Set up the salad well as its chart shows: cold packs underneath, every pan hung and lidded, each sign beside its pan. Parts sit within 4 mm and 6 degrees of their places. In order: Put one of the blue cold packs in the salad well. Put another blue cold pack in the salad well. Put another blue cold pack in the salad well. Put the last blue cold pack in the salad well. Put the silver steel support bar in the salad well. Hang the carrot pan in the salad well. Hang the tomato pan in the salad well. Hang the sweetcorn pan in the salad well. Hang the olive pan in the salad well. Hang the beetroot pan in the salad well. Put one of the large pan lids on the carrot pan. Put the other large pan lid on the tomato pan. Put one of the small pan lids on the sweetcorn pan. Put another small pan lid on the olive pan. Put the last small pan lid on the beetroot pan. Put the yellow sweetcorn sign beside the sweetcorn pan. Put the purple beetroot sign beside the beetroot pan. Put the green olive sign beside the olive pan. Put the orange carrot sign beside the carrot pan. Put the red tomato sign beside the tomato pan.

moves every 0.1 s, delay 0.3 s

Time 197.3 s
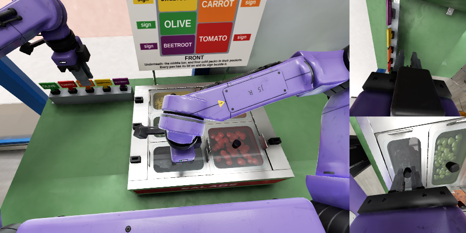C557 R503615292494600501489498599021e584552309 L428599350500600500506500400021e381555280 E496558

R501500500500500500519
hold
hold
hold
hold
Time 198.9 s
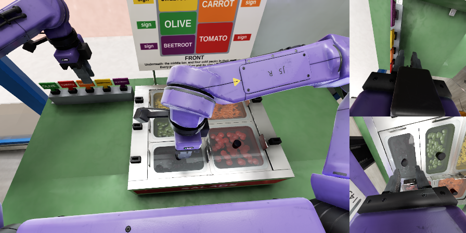C557 R508602295495600501495498600040e588547306 L429599353500600500506500400021e383555282 E496558

R557496530500517499500 L502502512
R558496528500517499500 L501502512
R559497526500517499500 L502502512
R561498522500517499500 L503502513
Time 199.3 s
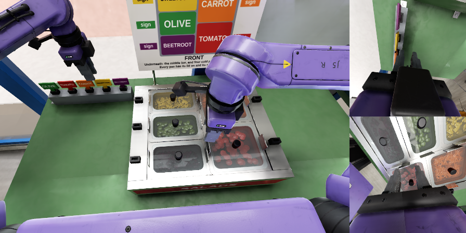C557 R527598304496600502513498599040e606548294 L429600357500600500506500400021e385555285 E496558

R563499519500517499500 L503502513
R564500515500518499500 L502503512
R564501511500518499500 L502505511
R564500507500518499500 L501507510
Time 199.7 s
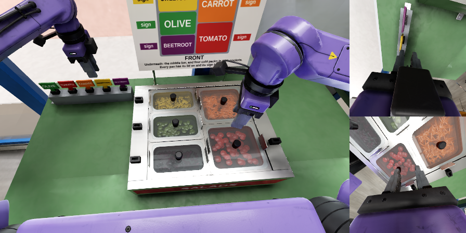C557 R548597312496600503533499594040e621553279 L430601362500600500506500400021e388555288 E496558

R564499503500518499500 L501508510e506508507
R565498501500518498500 L500509508
R566498500499518498500 L500511506
R567498500499519498500 L499512504
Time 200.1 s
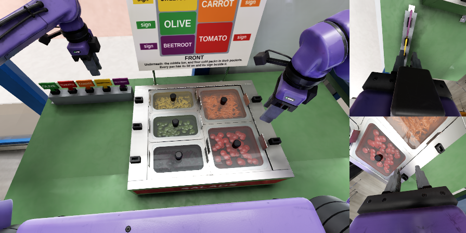C557 R570597315496600504552499585040e629562263 L431603366500600500506500400021e391556291 E496558

R566498499499519499500 L499513502
R561497499500517499500e501512474 L500512500
R555497499500515499500 L500511500
R543498499500512498500 L500508500
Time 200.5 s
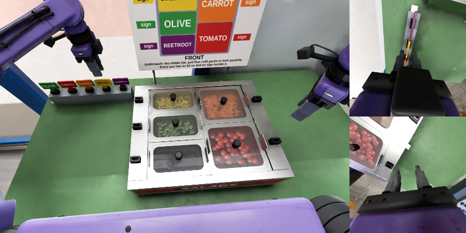C557 R593596314497600504570499572040e632571250 L430607368500600500506500400021e393558292 E496558

R532499500500509498500 L500507499
R519499500
R510499501500503499500 L500502500
R503500500 Le500504500
